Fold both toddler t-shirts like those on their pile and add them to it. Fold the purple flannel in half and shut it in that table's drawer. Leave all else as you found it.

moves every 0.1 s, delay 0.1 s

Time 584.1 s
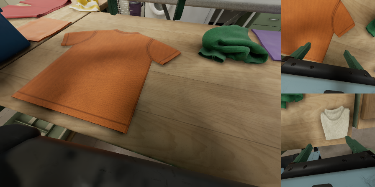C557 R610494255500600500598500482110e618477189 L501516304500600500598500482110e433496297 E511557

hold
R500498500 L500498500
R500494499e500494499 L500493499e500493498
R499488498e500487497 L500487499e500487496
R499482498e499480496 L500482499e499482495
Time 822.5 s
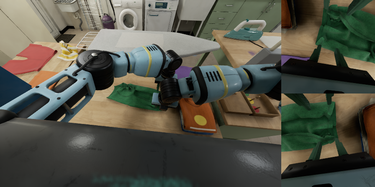C557 R528622305504599517598499482044e599544289 L533622332498600493402500519044e466551303 E506557

R500507500 L501507500501501500500
R500508500 L501508500
R500508500499500500500 L501508500
R499509500 L501508500
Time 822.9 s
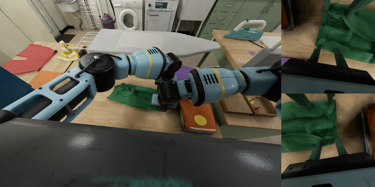C557 R528625305504599516598499482044e599546289 L533625332498600494402500520044e467552303 E506557

R499509500 L501509499e502501499
R499508501 L501508499501499500500e501501499
R499506501500500501500 L501507500e501502498
R499505500 L501506500
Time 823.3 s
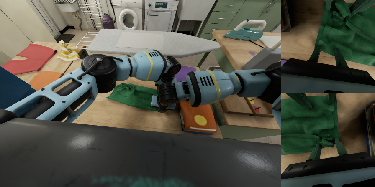C557 R527628305504599516598499482044e598548289 L533628332498600495402499519044e467554302 E506557

R500505500 L500506500
R500503500
hold
hold
R500502500499500499497 L500503500500500499497
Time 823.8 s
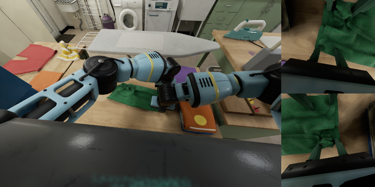C557 R527630305503599516598500481044e598549289 L534630332498600495402499519044e468555302 E506557

hold
hold
L501503500500501500497
hold
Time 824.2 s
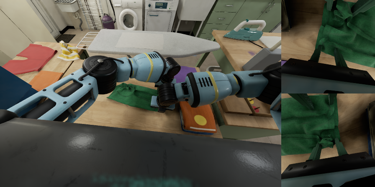C557 R527630305503599515598500481044e598549289 L534630332499600495402500519041e468555302 E506557

L500503500500500500497
R500502500500500500497
L500503500500500499497
R501502500499500500497
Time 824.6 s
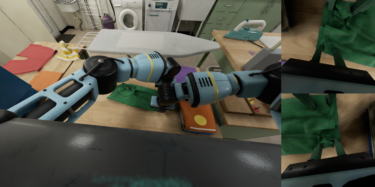C557 R527629305503599516598500482038e598549289 L534630332498600495402499519036e468555302 E506557

L500502500499500500497
R502502500499500499497
L501503500500500500497
R501502500500500499497
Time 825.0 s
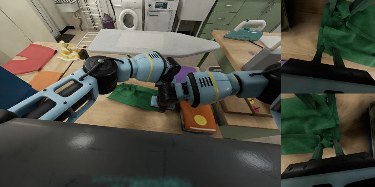C557 R527630305502599515598500482033e598549289 L534630332498600495402499519031e468555302 E506557

L501503500500500499497
R501503499500500500497
L500503500500500500497
R502502500499501499497
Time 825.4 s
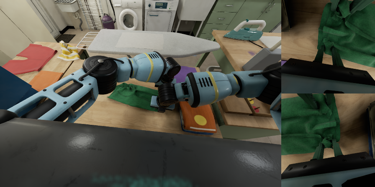C557 R527630305502599516598500482027e598549289 L534630332499600495402500519026e468555302 E506557

L500503500500500500497
R501502500499500499497
L501503500499500499497
R501502500500500500497
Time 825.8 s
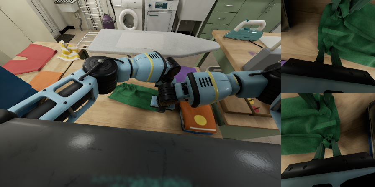C557 R527629305503599515598500481022e598549289 L534630332498600496402499519021e468555302 E506557

L500503499500500500497
R502503500500500499497
L500503500500500500497
R501502500499500500497
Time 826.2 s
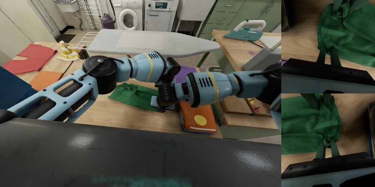C557 R527630305503599516598500481017e598549289 L534630332499600496402499519016e468555302 E506557

L501503499499500500497
R501503500499500499497
L501503499500500500497
R502502499500500499497
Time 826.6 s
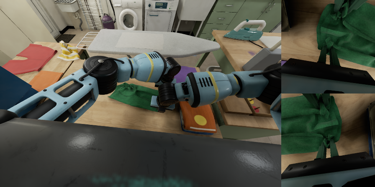C557 R527630305503599515598500482013e598549289 L534630332498600495402499519012e468555302 E506557

L500503500500500499497
R501503500499500500497
hold
R501502500
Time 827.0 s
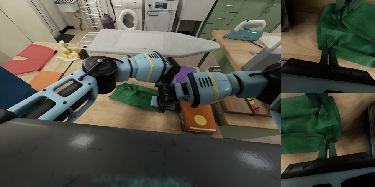C557 R527630305503599515598500482007e598549289 L534630332499600496402500519005e468555302 E506557

hold
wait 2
R502500500500501498497 L501500500499500499504
R502497500500501497500 L501497500499500498500
R503494499500500496500e496492503 L503494501499500496500
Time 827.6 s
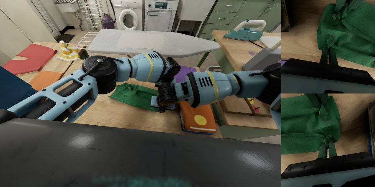C557 R527629305504599515598499481005e597549289 L534629332500600495402500519004e468555302 E506557

R504492498500500496500e495489503 L504491501499500495500
R505490497501500495497e495490503 L505489501499500495500
R505490496501500493504 L506488500498500495500
R508489496501499492500 L507488500498500494500
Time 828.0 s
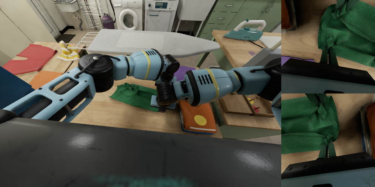C557 R529626304510598516598493481004e596545290 L535626333506600494402507519004e465553303 E506557

R510487496501499492500 L508487501498500492500
R510487496501500492500 L510488501497500492500
R509489496501500493500 L509490500498500494500
R505494498 L505494500499500497500
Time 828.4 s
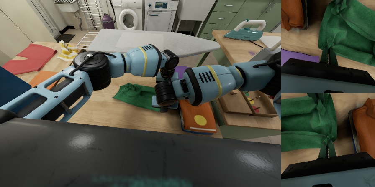C557 R532620303521596518597482482004e594541292 L539620333516598490403518519004e462552304 E506557

R501498499
hold
hold
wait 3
R504495499500500497500 L503495499499500498500
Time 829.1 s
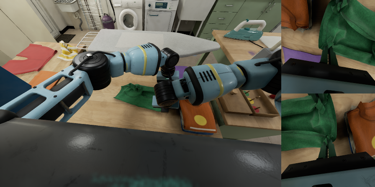C557 R534619302524595518596479482004e593540292 L540619333519598490404520518004e462552304 E506557

R507489498500500494500 L506488499499500495500
R509485498501499493500 L509484499499500493500
R511484498501499492500 L511484498498500493500
R513484497501500492500 L513484497498500493500e498495501
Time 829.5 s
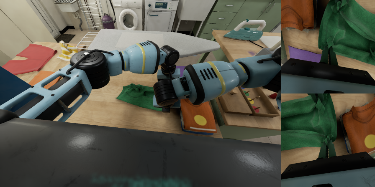C557 R536615301530593519595473482004e592537292 L542614333525596488405526518004e461551305 E506557

R514485497501500492500 L513485497499500492504e497495502
R515486497500499493500 L514487497499500493500
R516487496500499493500e503487498 L516488497498500493500
R518489496500500493500e505488497 L517489496498501494500
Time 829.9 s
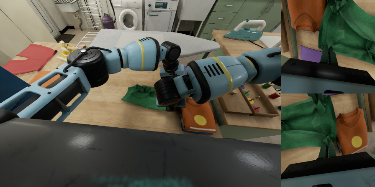C557 R542608300540589521591463483004e592532292 L548608331535593486409537518004e460550305 E506557

R519490496500500493500e505490497 L517489496498501494500
R517491496500499494500 L516491496498500495500
R513495496500499496500 L512496496498500496500
R507495498500500497500 L508495498
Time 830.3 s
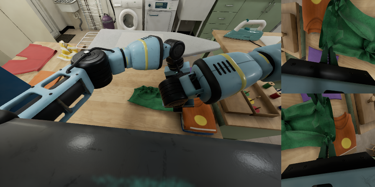C557 R550603298548585521588455484004e595527290 L555603329542589483412545517004e463550304 E506557

L502500499500500499500
hold
hold
hold
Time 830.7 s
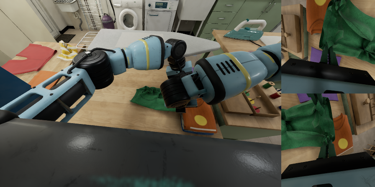C557 R552602298550584521586452484004e595526290 L557602329544588483413547517004e464550304 E506557

hold
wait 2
R494500502 L495500501500500499500
R487500503500500499500 L489500503500500498500
R482499504500500497500 L483500504499500497500
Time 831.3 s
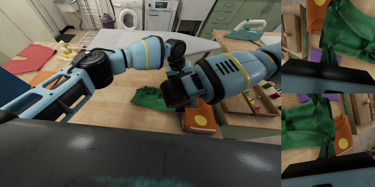C557 R550602298550584521586452484004e594527290 L556602329544588483413547517004e463551304 E506557

R479499505500500497500e471493509 L480500505499500497500e477501506
R479499504499500497500e468488508 L480499505499500497500
R480499504499500497500e471490506 L481499505499500497500
R481500504499500498500 L481501504499500498500
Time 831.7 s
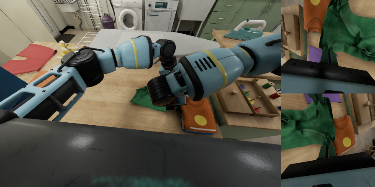C557 R542602300554582521584449484004e582524294 L548602331548586482416551516004e453552307 E506557

R482499505500500498500 L482499505500500498500
R482501505500500498500 L482503504499500498500
R481499505500499497500e475496503 L482500505499500497500
R482500505e472490501 L482500505
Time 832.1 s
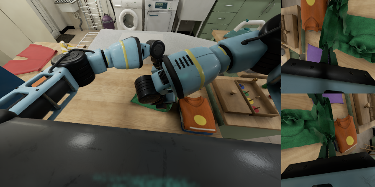C557 R534603302557580520582446484004e572525296 L540603333551584481417554516004e444554308 E506557

R483502505499500498500e476495501 L482501505500500498500
R484505505e479503501 L483503506500500498500
R484508505500500498500 L484507505499500498500
R484509505 L484509505
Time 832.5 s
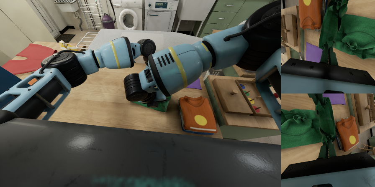C557 R526603304559578519581443485004e562523296 L532603335554582481419556516004e436555308 E506557

R484511504500500499500 L484512504500500499500
R485511505500500499500 L485510505500500498500
R485512504499500498500 L486510504
R486513504 L486511504499500498500
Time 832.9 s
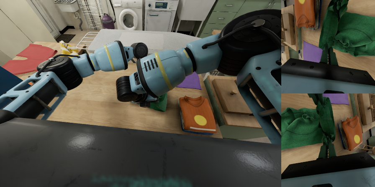C557 R520608306561577520579441485004e554528297 L526608337556581480420559515004e430559307 E506557

R486513504500499499500 L487512503
R487514503500499498500 L487515503500500498500
R487514502500500498500 L487515503e491506497
R488516503e486518498 L487517504500500499500e492506497
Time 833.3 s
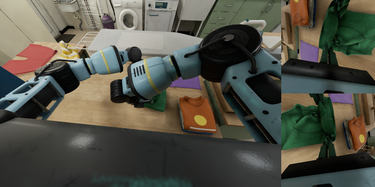C557 R513614308563575519578439486004e546534296 L520613339558579480422561515004e426563305 E506557

R488517503e489519498 L489517504
R490517502 L490518502
R491514502 L491514503
R495510501 L494509502
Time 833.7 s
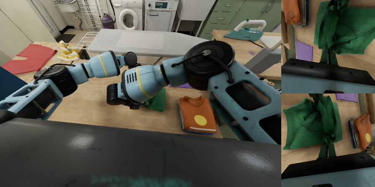C557 R508620309564575519577438485004e541541295 L515620340558579480423561515004e423566304 E506557

hold
R500500500
hold
hold
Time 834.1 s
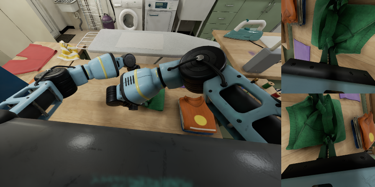C557 R507623309563575519577438485004e539543295 L513623340558579480422561515004e422567303 E506557

R500500500500500500522 L500500500500500500522
hold
hold
hold
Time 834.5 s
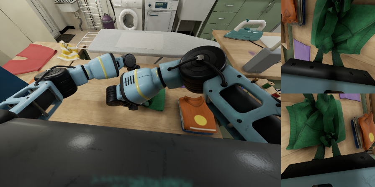C557 R507623309563575519577439485026e539543295 L513623340558579480422561515026e422567303 E506557

hold
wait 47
R497495500500500502500 L498496501500500502500
R494490500501500504500 L496491502501500504500
R494488499501500505500 L494488503501500506500
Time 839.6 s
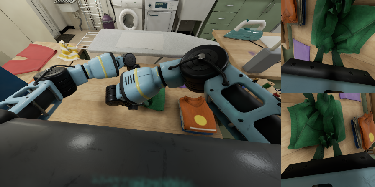C557 R506621309562576520579440485026e539543295 L513621341557580480421560515026e422567304 E506557

R495488499501499506500 L494488503501499507500
R498490500501494508500 L494489502501495508500
R501491500501488510500 L493490501500491509500
R504491501501486511500 L493490501499490509500
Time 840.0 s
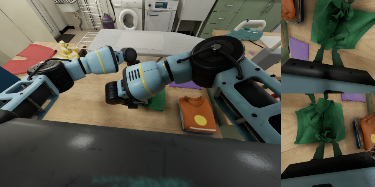C557 R505617309552582524585449489026e544538296 L510617342549586484415551512026e422561305 E506557

R505492501501486510500e528483503 L494492500499490509500e499483503
R503496500501492506500 L496496500500494506500
hold
hold
